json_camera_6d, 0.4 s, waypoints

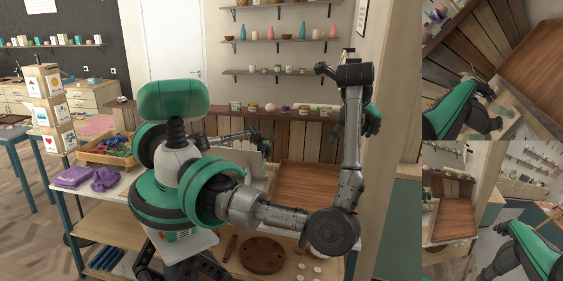R 367 -16 791, -9 80 59, 85 -25 47, 96, tips 15 -12 123, 21 106 124, 4 106 125, -13 107 122, -28 104 102. L 307 103 1680, 5 92 40, -56 35 -75, 39, tips 15 -20 124, 24 -74 125, 6 -74 125, -10 -40 66, -21 -39 60. Base. Camera 924, -5 -92 -40
{"right": {"position": [0.367, -0.016, 0.791], "rotation": [-0.524, -0.541, 0.657, 0.846, -0.246, 0.473], "gripper": 0.096, "thumb": [0.015, -0.012, 0.123], "index": [0.021, 0.106, 0.124], "middle": [0.004, 0.106, 0.125], "ring": [-0.013, 0.107, 0.122], "little": [-0.028, 0.104, 0.102]}, "left": {"position": [0.307, 0.103, 1.680], "rotation": [0.828, 0.182, -0.531, -0.559, 0.355, -0.750], "gripper": 0.039, "thumb": [0.015, -0.020, 0.124], "index": [0.024, -0.074, 0.125], "middle": [0.006, -0.074, 0.125], "ring": [-0.010, -0.040, 0.066], "little": [-0.021, -0.039, 0.060]}, "base": [0.000, 0.000, 0.000]}

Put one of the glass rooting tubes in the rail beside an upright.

{"right": {"position": [0.367, -0.016, 0.790], "rotation": [-0.524, -0.541, 0.658, 0.847, -0.250, 0.469], "gripper": 0.096, "thumb": [0.015, -0.012, 0.123], "index": [0.021, 0.106, 0.124], "middle": [0.004, 0.106, 0.125], "ring": [-0.013, 0.107, 0.122], "little": [-0.028, 0.104, 0.102]}, "left": {"position": [0.308, 0.118, 1.687], "rotation": [0.825, 0.187, -0.533, -0.563, 0.358, -0.745], "gripper": 0.039, "thumb": [0.015, -0.020, 0.124], "index": [0.024, -0.074, 0.125], "middle": [0.006, -0.074, 0.125], "ring": [-0.010, -0.040, 0.066], "little": [-0.021, -0.039, 0.060]}, "base": [0.001, 0.000, 0.000]}
